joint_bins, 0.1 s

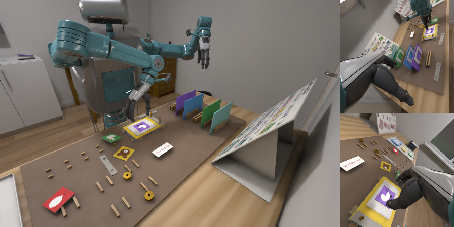R joints 125 8 -114 94 -82 105 -9, 514 -109 883, 10 0 -99, -1 -100 0, 60, tips 15 12 124, 21 90 126, 4 84 125. L joints 80 66 -27 108 95 -94 -2, 495 327 1030, 0 0 -100, -76 65 0, 96, tips 15 12 123, 21 -106 124, 4 -106 125. Torso joints 175. Base. Camera 986 -426 1230, -59 62 -52, 71 70 4

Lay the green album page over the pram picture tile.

128 128 128 128 128 128 128 105 128 130 128 128 126 128 128 125 128 128 128 128 128 128 128 128 255 128 128 128 128 128 128 128 128 128 128 128 128 128
